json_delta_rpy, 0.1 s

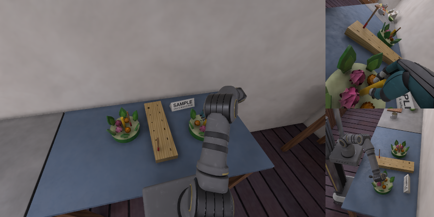R 453 -221 105, 0 1 -100, 34 94 1, 13, tips 13 25 105, 18 50 106, 3 51 105. Base. Camera 17 140 746, 66 -15 -74, -23 -97 0

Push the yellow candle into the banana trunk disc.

{"arm": {"position": {"x": -0.8, "y": 0.2, "z": 10.2}, "grip": 0.31, "thumb": {"thumb_x": 0.0, "thumb_y": -4.4, "thumb_z": -0.2}, "index": {"index_x": 0.6, "index_y": 8.5, "index_z": -0.1}, "middle": {"middle_x": 0.2, "middle_y": 6.6, "middle_z": 0.0}}}
